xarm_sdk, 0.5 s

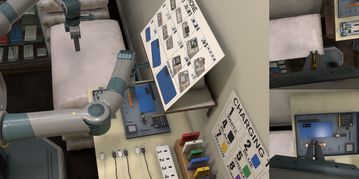R 711 19 42, 15 -2 -99, -21 -98 -1, 7. L 470 292 141, 0 0 -100, 0 -100 0, 10. Base. Camera 474 -846 1219, 17 59 -79, 98 -21 5
right.set_servo_cartesian([711.0, 18.6, 42.0, -179.5, -8.5, -12.2])
right.set_gripper_position(48)
left.set_servo_cartesian([470.4, 292.2, 140.6, 179.9, -0.1, 0.1])
left.set_gripper_position(69)
base.move(0.0, 0.0, 0.0)

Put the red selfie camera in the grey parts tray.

right.set_servo_cartesian([720.7, 16.3, 21.1, -180.1, -10.2, -1.2])
right.set_gripper_position(45)
left.set_servo_cartesian([470.4, 292.0, 140.7, 179.9, 0.0, 0.1])
left.set_gripper_position(0)
base.move(0.1, 0.0, 0.0)
